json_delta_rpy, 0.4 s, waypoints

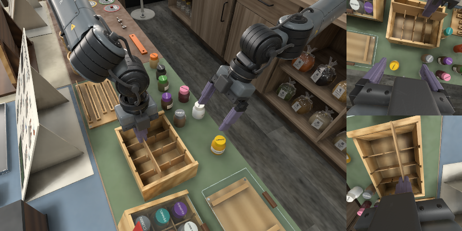R 406 -124 906, 4 3 -100, 72 -69 0, 2. L 303 53 959, 30 -30 -91, -71 -71 0, 94. Base. Camera 711 61 1415, -61 -19 -77, -31 95 1

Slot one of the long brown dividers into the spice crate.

{"right": {"position": {"x": 0.1, "y": -0.2, "z": -10.6}, "grip": 0.00}, "left": {"position": {"x": -0.2, "y": -0.2, "z": 0.1}}, "base": {"forward": 0.4, "left": 0.1, "turn_left": 0.0}}
